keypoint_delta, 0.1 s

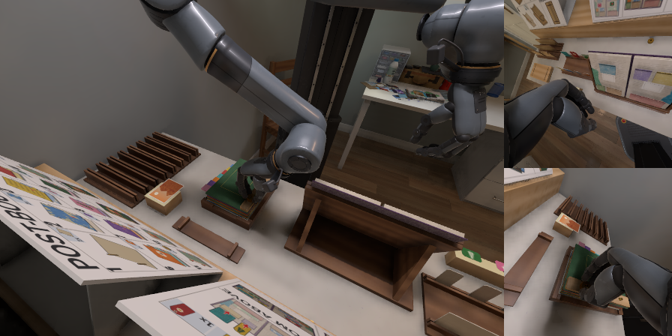R 30 431 410, 1 100 0, -72 0 69, 14, tips 17 31 123, 25 61 124, 6 63 124, -13 41 62. L 386 242 408, -13 90 43, -42 -44 79, 10, tips 17 -33 124, 25 -60 124, 6 -61 125, -14 -61 121. Base. Camera 513, 5 64 77, 100 -8 0

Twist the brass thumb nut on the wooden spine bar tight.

R499499501487500507513500493t501509497i500496499m500494498r500500497 L500500500497498504501502497t500500500i500500500m500501499r500500500 B500500500
